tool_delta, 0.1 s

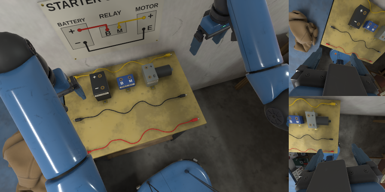R 228 472 401, 0 100 0, 87 0 50, 94. L -223 458 171, 0 100 0, 87 0 50, 94. Base. Camera 767, 2 92 39, 100 -2 0

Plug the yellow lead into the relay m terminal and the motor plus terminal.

R499500500 L500500500 B529518478
